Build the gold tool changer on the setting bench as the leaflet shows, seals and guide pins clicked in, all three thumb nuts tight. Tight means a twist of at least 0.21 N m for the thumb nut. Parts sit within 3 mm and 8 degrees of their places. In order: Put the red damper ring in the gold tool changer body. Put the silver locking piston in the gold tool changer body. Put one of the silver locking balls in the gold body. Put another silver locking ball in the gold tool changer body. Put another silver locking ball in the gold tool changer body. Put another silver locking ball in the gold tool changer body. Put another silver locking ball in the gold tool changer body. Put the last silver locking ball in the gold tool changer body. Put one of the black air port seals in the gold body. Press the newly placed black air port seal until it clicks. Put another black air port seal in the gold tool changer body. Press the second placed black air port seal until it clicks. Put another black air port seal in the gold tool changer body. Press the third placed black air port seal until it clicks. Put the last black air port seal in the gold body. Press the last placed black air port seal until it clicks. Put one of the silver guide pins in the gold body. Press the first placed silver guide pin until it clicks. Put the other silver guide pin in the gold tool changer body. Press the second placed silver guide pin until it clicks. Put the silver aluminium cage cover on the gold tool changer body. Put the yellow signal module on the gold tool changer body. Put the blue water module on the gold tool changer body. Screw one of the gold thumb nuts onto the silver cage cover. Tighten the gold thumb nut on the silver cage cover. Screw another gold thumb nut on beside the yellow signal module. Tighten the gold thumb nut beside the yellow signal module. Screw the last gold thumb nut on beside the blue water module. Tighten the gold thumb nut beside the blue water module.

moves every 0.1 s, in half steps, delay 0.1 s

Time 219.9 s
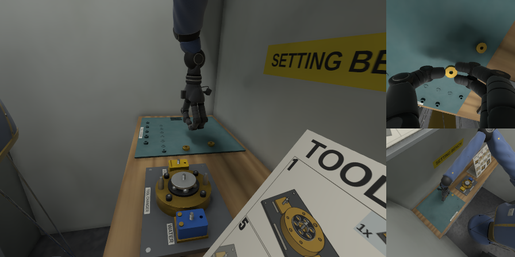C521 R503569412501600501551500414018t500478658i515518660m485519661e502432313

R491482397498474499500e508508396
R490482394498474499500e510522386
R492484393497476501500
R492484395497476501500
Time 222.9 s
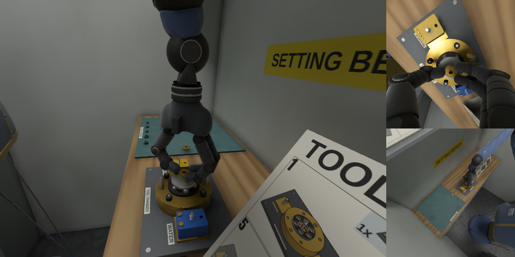C521 R499567332500600500593499463018t500477659i515517660m485518660e492443231

R497500501500540500500t500504499i500497499m500495498e501506492
R497500501502580501500
R497500501502594501500e501512492
R497500501500596500500t500505498
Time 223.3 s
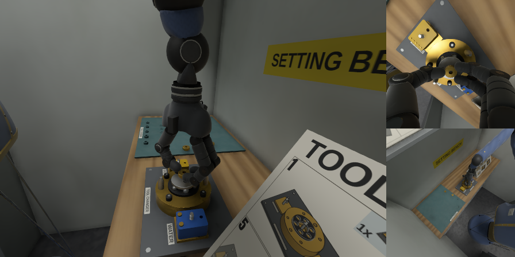C521 R499567332500600500579500438018t500478659i515517660m485518660e492443230

R497500503500596500500
R497500501500596500500e500512494
R497500501500596500500
R497500501500596500500e500510494
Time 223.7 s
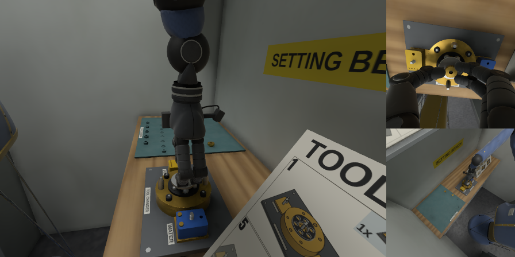C521 R499567332500600500519500402017t500478659i515517660m485519660e493444230

R497500501500594500500
R497500501500596500500e503514492
R497500501501596498500e501510492
R497500501501596498500
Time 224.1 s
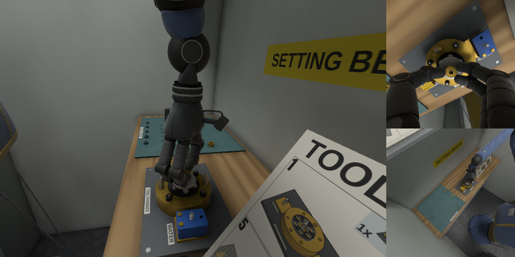C521 R499567331500600499450500414017t500478659i515517660m485519660e493446230

R497500501500594500500e501512492
R497500501502596501500
R497500503501598498500e501510492
R497498501500596500500
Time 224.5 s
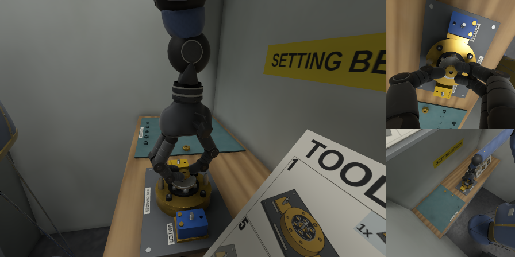C521 R499567331500600500405500468017t500478659i515517660m485519660e493447229

R497498503500596500500e501508496
R497500501500596500500
R497500501500596500500e499508496
R499500502500596500500
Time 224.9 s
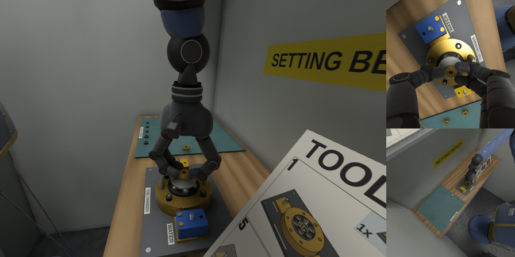C521 R499567331500600500408500539017t500478659i515517660m485519660e494448229

R499498502501596498500e499508496
R499498502500596500500
R499500502500596500500
R499500502500596500500e501508498
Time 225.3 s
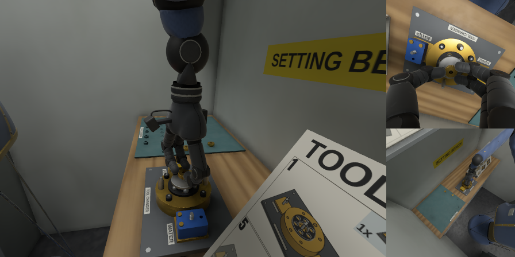C521 R499567331500600500457500590017t500478659i515517660m485518661e494449228

R499498502500596500500
R499498502500594500500e499508496
R499498502500596500500
R497498501500596500500e500508494
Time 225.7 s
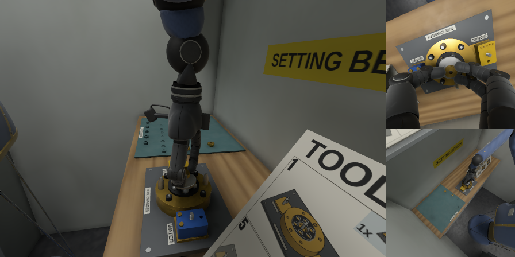C521 R499567331500600500527500596017t500478659i515517660m485518660e494450228

R497500501500596500500t500502499i500499499m500497498
R497500501500598500500t500501500i500500499m500499500e500510494
R498498499500584500500t500499500i500502500m500501500
R498498499500548500500t500497500i500503500m500503500
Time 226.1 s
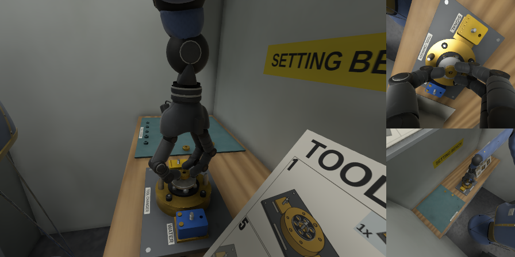C521 R499567332500600500584500555018t500477659i515517659m485518660e494451228

Rt500496500i500504500m500505500
R497498501500502500500i500504500m500504500
Rt500498500
Rt500501500i500503501m500502500
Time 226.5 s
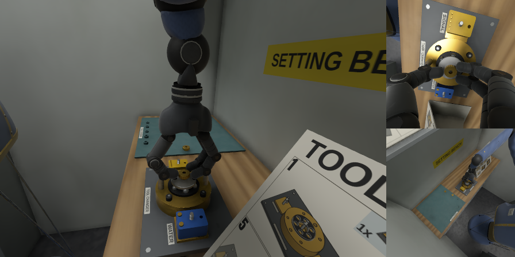C521 R499567331500600500593500536025t500474659i515521659m485522660e494452228

R497496501500488500500m500501500
R497498501500452500500e498500493
R498498499500418500500
R498496499501406498500e496500499
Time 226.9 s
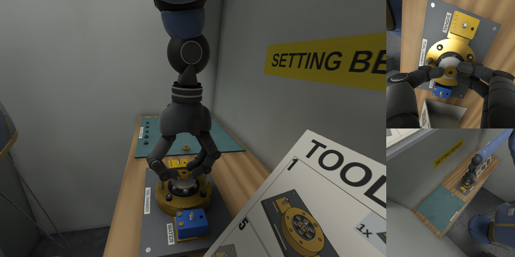C521 R499567331500600500586500550026t500475659i515523660m485524661e494451228

R497498501501404498500
R497498501498404499500e499498496
R498498499498404499500
R497496501500404500500e497498497
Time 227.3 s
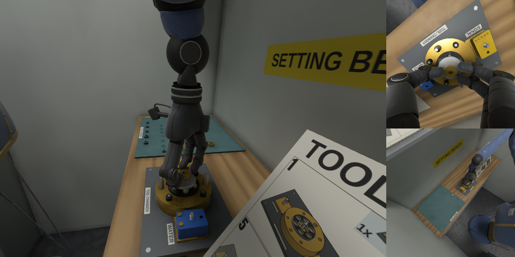C521 R499567331500600500532500595026t500475659i515523660m485524661e494450228

R497498501500406500500
R497496501500404500500e498500499
R497496501500404500500
R497496501500406500500e498500499
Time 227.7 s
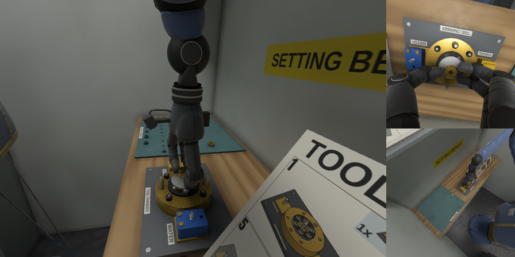C521 R499567331500600500460500592026t500475659i515523660m485524661e494449229

R497498501499406497500
R499496502501404498500e497498501
R497498501500404500500
R497498501500404500500e497496497
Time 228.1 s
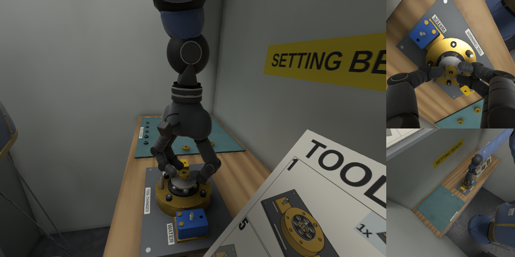C521 R499567332500600500410500543026t500475659i515523660m485524661e494448229

R497498501498406499500
R497496501498404499500
R497496503500404500500e498502493
R497496501500404500500
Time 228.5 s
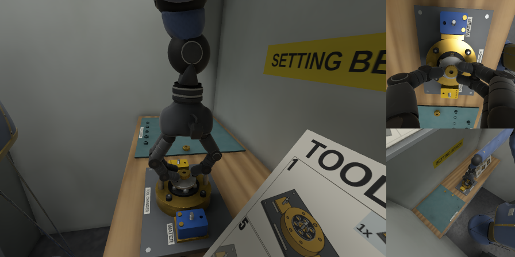C521 R499567332500600499404500471026t500475659i515523660m485524661e494447230

R496496501501404498500e496498499
R496498501500406500500
R497498501500404500500e498500495
R497498501500404500500
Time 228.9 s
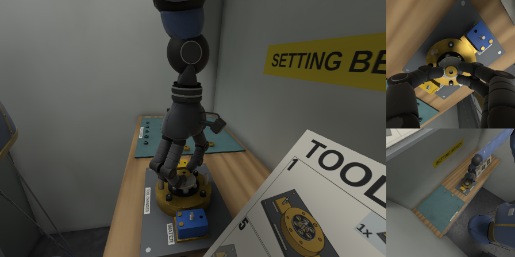C521 R499567332500600500447500415026t500475659i515523660m485524661e493446230

R497496501500404500500e497498497
R496498501500406500500
R496496501500404500500e498498495
R496498501500404500500
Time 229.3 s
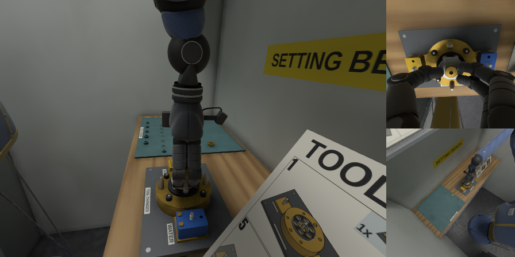C521 R499567332500600500518500402026t500475659i515523660m485524661e493445231

R497498501501406498500e497498497
R497498501500406500500
R497496501500404500500t500506500i500495500m500494500
R497496501500404500500e498500495
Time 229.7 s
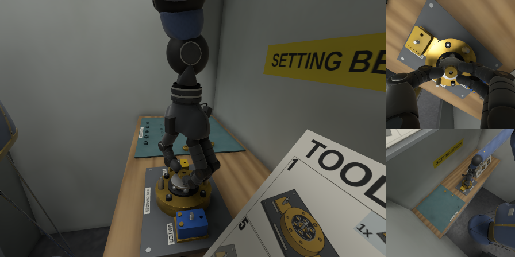C521 R499567332500600500579500438026t500475659i515523660m485524661e493443231

R498496499500412500500i500495500
R498496499500446500500t500498500i500495500m500494500
R498498499500480500500t500498499i500495500m500499499
Ri500494500m500500499
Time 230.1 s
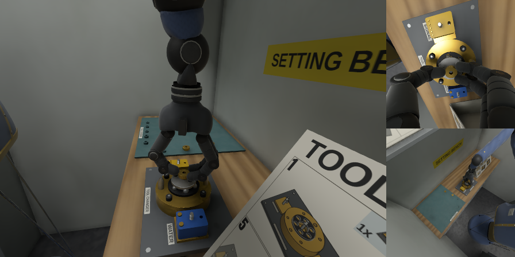C521 R499567332500600500600500494018t500478660i515518660m485519661e492443231

Rt500503498i500499499m500498498
R496498501500508500500t500505498m500496499
R496498501500542500500t500506498i500499498m500495499e498500495
R496496501501576498500t500504499m500496499
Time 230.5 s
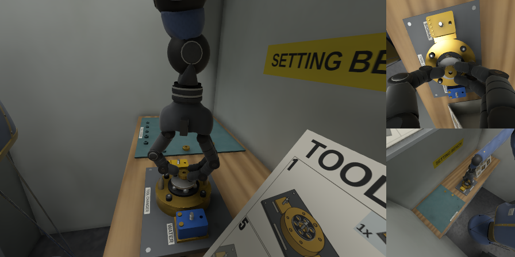C521 R499567332500600500600500493018t500477658i515516661m485518660e492443231

R497496501500594500500
R497498501500596500500t500504498i500497497m500495497e502512494
R497498501500596500500i500496497m500494497
R497496501500596500500e500510494
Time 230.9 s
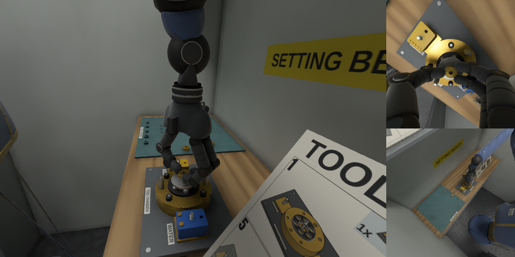C521 R499567332500600500575500434017t500478659i515517660m485518660e493443231

R497496501501594498500t500505499i500495498
R497496501501594498500e500508494
R497496501500596500500
R497496501500596500500e501508496
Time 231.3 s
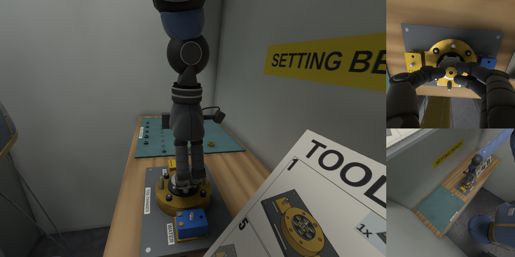C521 R499567332500600500513500401016t500479659i515517660m485518660e493445230

R497496501500596500500
R497496501500596500500e501512496
R497496501500596500500
R497496501500594500500e499506496
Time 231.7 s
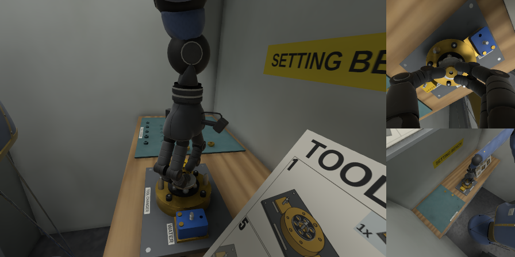C521 R499567332500600500443500418016t500479659i515517661m485518661e493446230

R497496501500596500500
R497496503500596500500
R497496503500596500500e501508496
R497496503500596500500
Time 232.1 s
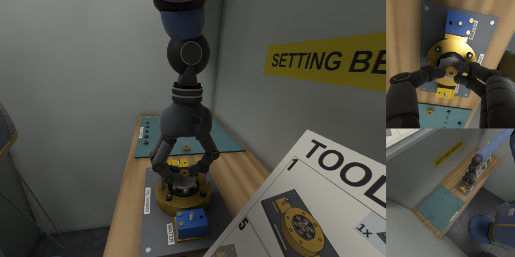C521 R499567331501600500403501476016t500479659i515517661m485518661e493448229

R497496503500596500500e501508496
R497496501499596502500
R497496501499594502500e501508498
R497496503500596500500
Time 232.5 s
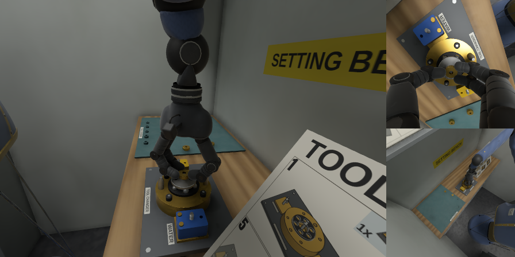C521 R499567331501600500412500547016t500479659i515517661m485518661e494449229

R497496503500596500500e500508494
R499496502500596500500
R499496502500596500500e499506491
R499496502502596501500t500504499i500495497m500494497
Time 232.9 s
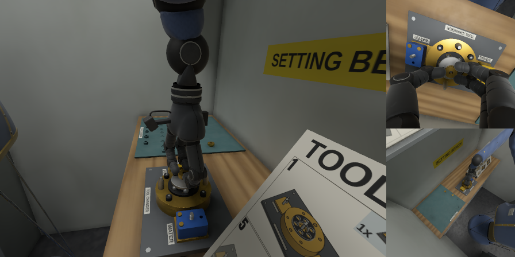C521 R499567331500600499465501594016t500479659i515517661m485517661e494449229

R499496502502596501500e498512493
R499496502500596500500
R499496502500596500500e500508494
R499496502500596500500t500503499i500497498m500496498
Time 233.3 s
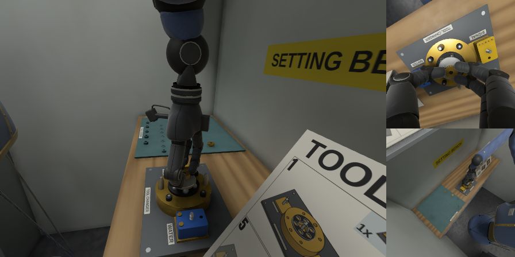C521 R498568331500600499536500593016t500479659i515516661m485517661e494450229

R499496502501596498500t500501499i500499499m500499499e499510491
R499496502503592499500t500499500i500501500m500501500
R498496499502562501500t500498500i500503500m500503500
R498496499500524500500t500497500i500504500m500504500
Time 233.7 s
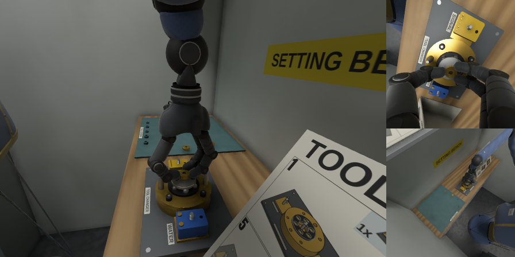C521 R499568332500600500589500546017t500477659i515516661m485518661e495452229

Rt500496500i500505500m500505500
Rt500496500
Rt500499500i500504500m500503500
R497496501500478500500t500501500e498498495
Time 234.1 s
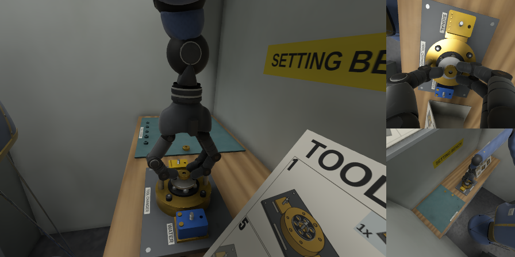C521 R499567331500600500593500536026t500473659i515521661m485522661e495452228

R497496501500440500500
R497496501500414500500m500500499e498500495
R498498499500406500500i500500499
R498498499500404500500e497500497
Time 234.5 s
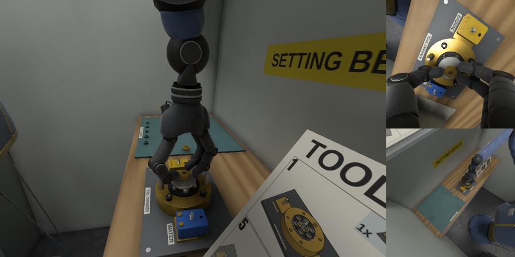C521 R499567331500600500573500568027t500474659i515524661m485524661e494451228

R498498499500404500500
R497496501500404500500e497498497
R497498501500404500500
R497496501501404498500e497500497
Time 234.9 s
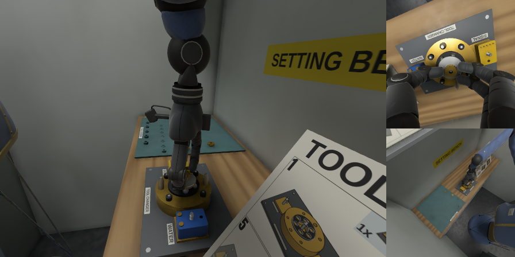C521 R499567331500600500509500600027t500474659i515523660m485523660e494450228

R497496501501406498500
R497496501498406499500e500498500
R497498501498404499500
R499498504500404500500e499498497
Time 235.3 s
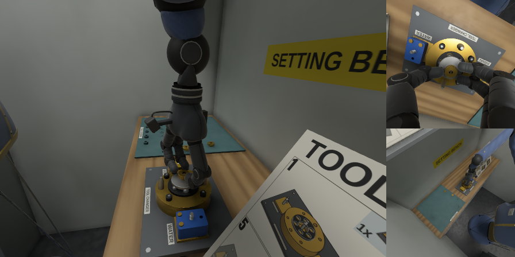C521 R499567331500600500440500580027t500474659i515523660m485523660e494449229

R497498501500406500500
R497496501500406500500e497498497
R497498501500404500500
R497496501501404498500e497498497
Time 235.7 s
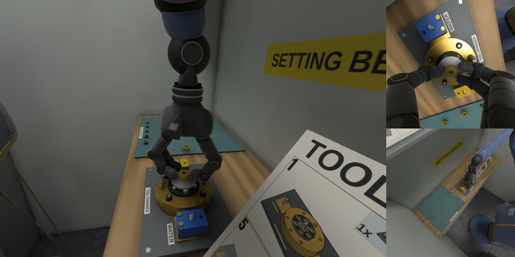C521 R499567332500600500402500520027t500474659i515523660m485523660e494448229

R497496501501406498500
R497496501498404499500e500496500
R497498501498404499500
R497498503500404500500e498498495
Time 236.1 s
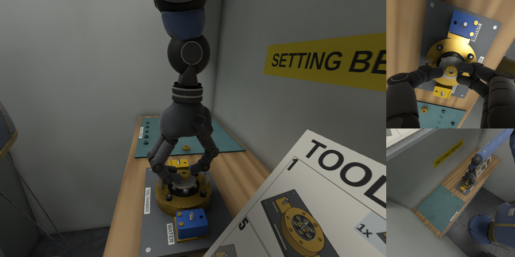C521 R499567331500600500413500450027t500474659i515523660m485523660e494447230

R496498501500404500500
R496496501500404500500e498498495
R497496501500406500500
R497496501501404498500e496498494
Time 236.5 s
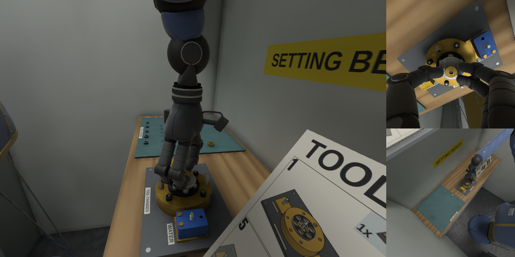C521 R499567332500600500469500405027t500474659i515523660m485523660e493445230

R496498501500404500500
R496496501500404500500e497500497
R497498501500404500500
R497498501500406500500e498500495
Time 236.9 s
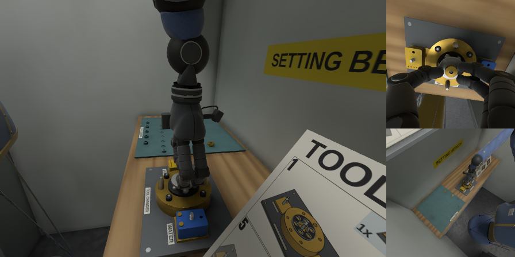C521 R499567332500600500541500409027t500474659i515523660m485523660e493444231

R498498499500406500500t500501499i500499500m500499500
R497496501500404500500t500505499i500495500m500495500e498498495
R496496501500406500500t500505500
R496496501501420498500i500495500m500495500e497498497
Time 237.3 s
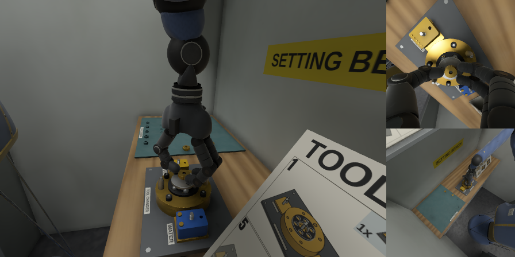C521 R499568332500600500591500459024t500476658i515522660m485522660e492443231

R498498499501456498500t500498500i500495500m500495500
Ri500495500m500500501
Ri500495500m500501500
Rt500502499i500500499m500499499
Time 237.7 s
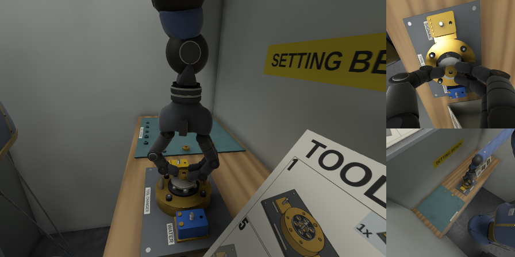C521 R499567332501600500600499495019t500476659i515517660m485518660e492442231

R496498501500516500500t500505499i500499499m500497499
R496498501500552500500t500506498i500498498m500495498
R497498501500582500500t500503499i500498499m500497499e501510496
R497498501500594500500t500503499
